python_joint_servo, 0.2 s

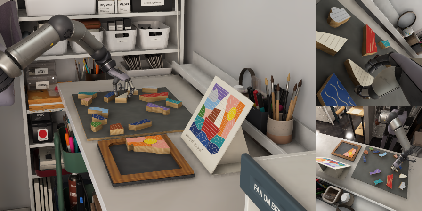R joints 125 -15 40 74 -73 -60 107, 556 95 37, 0 0 -100, 87 -50 0, 41, tips 12 12 104, 20 66 105, 5 66 105, -8 34 55. Torso joints 770. Base. Camera 120 -1895 675, 27 91 -32, 96 -28 0
arm.servo_j([2.179, -0.267, 0.705, 1.295, -1.282, -1.055, 1.861])
arm.gripper.move(0.041)
arm.move_thumb(0.012, 0.012, 0.104)
arm.move_index(0.020, 0.066, 0.105)
arm.move_middle(0.005, 0.066, 0.105)
arm.move_ring(-0.008, 0.034, 0.055)
torso.move(0.770)
base.move(0.000, 0.000, 0.000)

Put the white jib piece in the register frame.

arm.servo_j([2.155, -0.264, 0.712, 1.294, -1.311, -1.058, 1.879])
arm.gripper.move(0.042)
arm.move_thumb(0.013, 0.012, 0.104)
